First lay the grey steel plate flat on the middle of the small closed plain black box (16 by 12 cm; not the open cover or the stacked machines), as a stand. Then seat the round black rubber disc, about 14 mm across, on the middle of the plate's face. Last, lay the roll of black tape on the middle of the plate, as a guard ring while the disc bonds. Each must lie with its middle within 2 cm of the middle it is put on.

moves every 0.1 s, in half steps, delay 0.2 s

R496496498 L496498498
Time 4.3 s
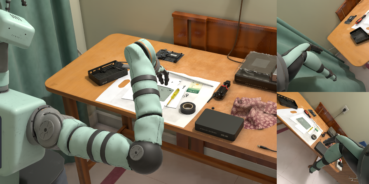C534 R501685529500600500552500585080t513490603i518589604m503590605e491681447 L360662664500600500448500414080t513510603i518411604m503411605e292656613

hold
Re508510511
Re515520520
Re517526524
Re518528527
Re517524528
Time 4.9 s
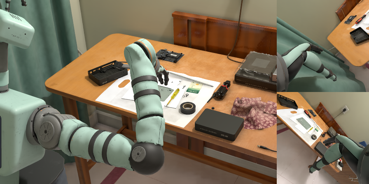C534 R501685529500600500552500586080t513490603i518589604m503590605e493683448 L360662663500600500448500414080t513510603i518411604m503411605e292655613

Re517526528
Re516528530 Le505506507
R497500507t500504501i500497501m500496500e517524535
R493508523501500498500t500509501i500491501m500491500
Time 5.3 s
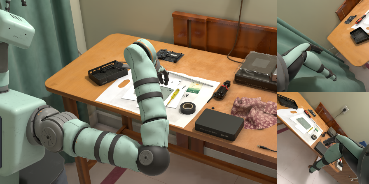C534 R501685529500600500552500585080t513490603i518589604m503590605e496690454 L360662663500600500448500414080t513510603i518411604m503411605e292656613

R488522543504500497500t500511501i500489501m500488500
R486532566507500495500t500513500i500488500m500488500
R482540583510502494500t500511500i500490500m500488500e515500538
R482542587509502495500t500511500i500489500m500488500e516496541 Le503496499
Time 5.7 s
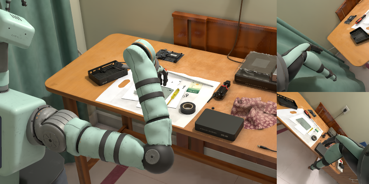C534 R501688535501600501552499585071t513498605i518580606m503582605e499693460 L361662663500600500448500414080t513510603i518411604m503411605e292656613

R482544587509500495500t500513500i500489500m500488500e516492545
R482544587512500494500t500512500i500489500m500488500e515492547
R482544587512500494500t500511500i500488500m500488500e517506562
R482544587512500494500t500509500i500494500m500495500e517534579
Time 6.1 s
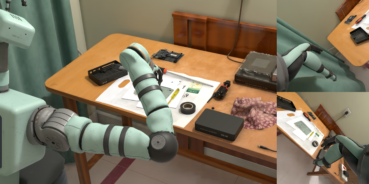C534 R498697551504600505553494585047t513509605i518569606m503569605e502691468 L361662664500600500448500414080t513510603i518411604m503411605e292656613

R481544589512500494500t500503500i500494500m500495500e514558591
R481544589512500494500t500503500e505570596
R481544589512500494500t500503499i500495499m500497499
R481544589512502494500t500500499i500499500m500499500
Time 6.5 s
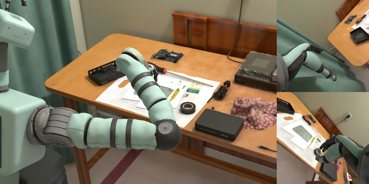C534 R495709573509599512553486583022t513522605i518557606m503557605e506695484 L360662664500600500448500414080t513510603i518411604m503411605e292656613

R481544589511502496500t500501500
R481544589509500495500i500501500
R484546588510500494500
R485548586512502494500
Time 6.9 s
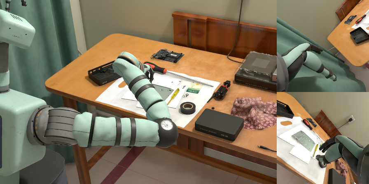C534 R492719593512598518553478582018t513523604i518554606m503555605e504709504 L360662664500600500448500414080t513510603i518411604m503411605e292656613

R483552581512502494500
R486560566510500494500
R490564548510500494500
R493552528
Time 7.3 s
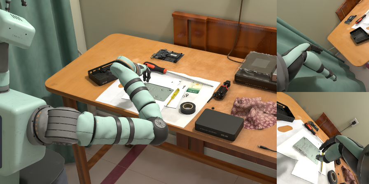C534 R489730613516596524553471580018t513524605i518554605m503555605e497719518 L360662664500600500448500414080t513510603i518411604m503411605e292656613

R497534512505502498500
R499516502
hold
R498498499
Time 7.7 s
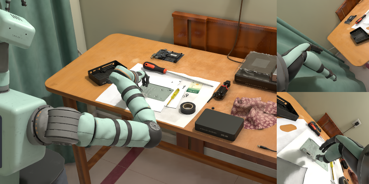C534 R488742621519594528553466578018t513524605i518554605m503555605e492725521 L360662664500600500448500414080t513510603i518411604m503411605e292656613

hold
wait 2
R499494497
R499492497
hold
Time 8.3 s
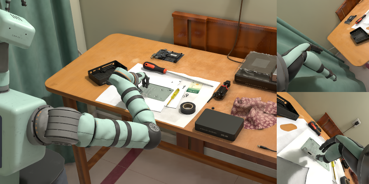C534 R488743621519594528553466578018t513524605i518554605m503555605e492726521 L360662664500600500448500414080t513510603i518411604m503411605e292656613

hold
R499500497
R499514497
R502528496
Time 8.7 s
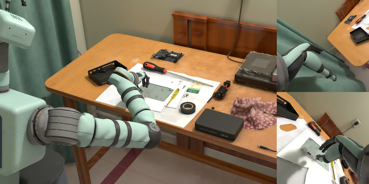C534 R488742621519594528553466578018t513524605i518554605m503555605e492726521 L360662664500600500448500414080t513510603i518411604m503411605e292656613

R502532496
R499528497
R496514498
hold
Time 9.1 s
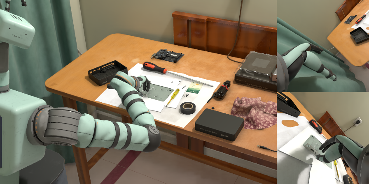C534 R488748620519594528553466578018t513524605i518554605m503555605e491728520 L360662664500600500448500414080t513510603i518411604m503411605e292656613

hold
Rt500505500i500495500m500495500
hold
Rt500505500i500495500m500494500
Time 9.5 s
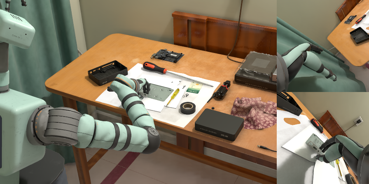C534 R488750620519594528553466578017t513525604i518554605m503555605e491729519 L360662664500600500448500414080t513510603i518411604m503411605e292656613

Rt500505500i500495500m500494500
Rt500505500i500495500m500494500
Rt500505500i500495500m500494500
Rt500505500i500494500m500500499
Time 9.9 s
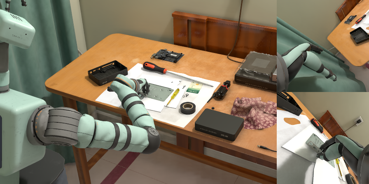C534 R488750620519594528553466578006t513530605i518549605m503549606e491729519 L360662664500600500448500414080t513510603i518411604m503411605e292656613

Rt501506498i500496498m500497498
Rt502516493i499490495m500493496
Rt503525486i498484491m501489495
Rt504526485i498483491m501489495
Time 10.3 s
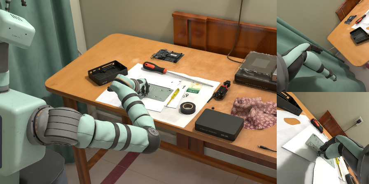C534 R488750620519594528553466578000t513534605i518544605m503546605e491729519 L360662664500600500448500414080t513510603i518411604m503411605e292656613

Rt505526485i498482490
Rt504525486m500489494
Ri498481490
Rt505525486
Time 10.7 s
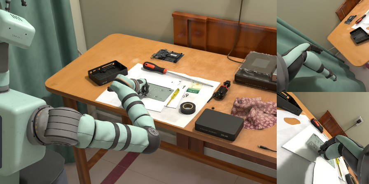C534 R488750620519594528553466578000t512537603i518544605m504544605e491729519 L360662664500600500448500414080t513510603i518411604m503411605e292656613

R499486497501500498500
R503464495503500495500e507484503
R508440488503502490500e513474500
R515420478504502487500
R527420462504502487500t506526485i499480489
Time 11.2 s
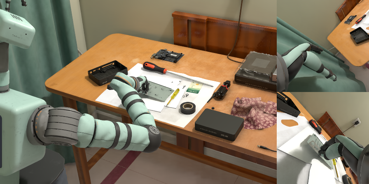C534 R489747620521593529552464578000t512537603i517544605m504544605e492728519 L360662664500600500448500414080t513510603i518411604m503411605e292656613

R543434448t506528484i499479488m500488493
R556456436502500496500
R564476429e533466418
R565488425e528462411
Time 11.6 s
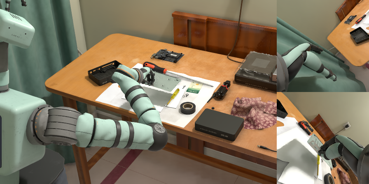C534 R497730610529591531550458576000t512537603i517544605m503544605e497721513 L360662664500600500448500415080t513510603i518411604m503411605e292656613

R566494423500502500500e521460410
R567496426
R567496426
R565496425
